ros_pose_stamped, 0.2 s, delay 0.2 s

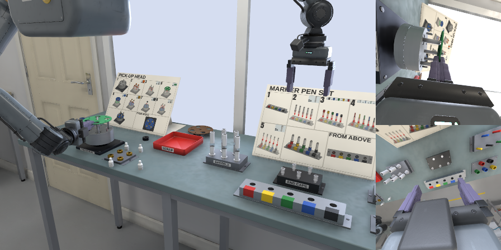R 434 -483 316, 0 0 -100, 0 -100 0, 94. L 195 301 123, 92 39 0, 0 0 100, 2. Base. Camera -445 -729 496, 74 59 -32, 62 -79 -2
right_pose: {position: {x: 0.4341, y: -0.4831, z: 0.3156}, orientation: {x: -1.000, y: 0.000, z: 0.000, w: 0.000}}
right_gripper: {position: 0.0940}
left_pose: {position: {x: 0.1953, y: 0.3013, z: 0.1235}, orientation: {x: 0.390, y: 0.589, z: 0.588, w: 0.394}}
left_gripper: {position: 0.0025}
base: {forward: 0.0000, left: 0.0000, turn_left: 0.000}

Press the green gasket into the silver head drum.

right_pose: {position: {x: 0.4342, y: -0.4834, z: 0.3157}, orientation: {x: -1.000, y: 0.000, z: 0.000, w: 0.000}}
left_pose: {position: {x: 0.1949, y: 0.3009, z: 0.0949}, orientation: {x: 0.392, y: 0.587, z: 0.592, w: 0.390}}
left_gripper: {position: 0.0000}
base: {forward: 0.0002, left: 0.0000, turn_left: 0.000}
